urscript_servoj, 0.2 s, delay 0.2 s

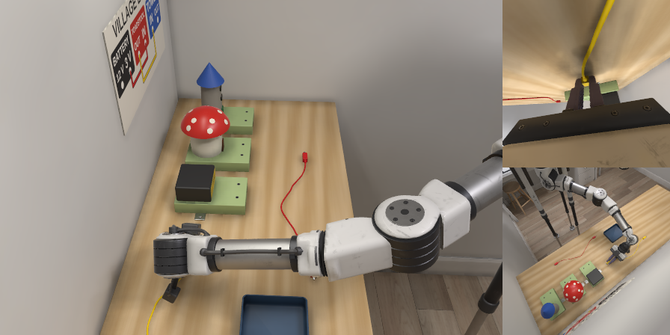R joints -46 80 98 47 -137 -77 -83, 873 95 20, 6 -73 -68, 100 6 2, 12. Torso joints 645. Base. Camera 654 736 763, 13 -77 -63, -99 -16 0
servoj([-0.8082, 1.3909, 1.7186, 0.8180, -2.3829, -1.3376, -1.4465])
rq_move(228)
set_torso([0.645])
set_base([0.000, 0.000, 0.0000])

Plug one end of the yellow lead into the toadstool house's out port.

servoj([-0.8327, 1.5447, 1.7296, 0.9587, -2.3269, -1.3216, -1.4163])
rq_move(255)
set_base([0.000, 0.000, 0.0002])
